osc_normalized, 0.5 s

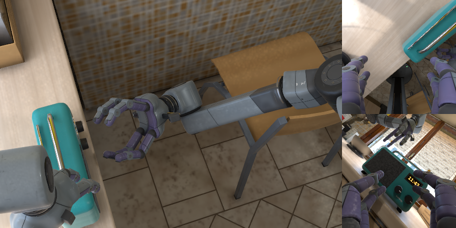R 665 -243 972, 34 86 38, 51 -51 70, 72, tips 22 -46 176, 22 45 176, -22 45 176, -22 -45 176. L 620 -3 1125, 0 0 -100, 0 -100 0, 151, tips 22 88 176, 22 -88 176, -22 -88 176, -22 88 176. Camera 388 82 1961, 16 -40 -90, -89 -44 4

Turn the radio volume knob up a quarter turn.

[-0.178, -0.177, 0.065, -0.001, 0.002, -0.003, -1.00, 0.000, -0.187, 0.003, 0.000, 0.198, -0.002, 0.000, 0.197, -0.002, 0.000, -0.200, -0.002, 0.000, 0.000, 0.000, 0.000, 0.000, 0.000, -1.00, 0.000, 0.000, 0.000, 0.000, 0.000, 0.000, 0.000, 0.000, 0.000, 0.000, 0.000, 0.000]
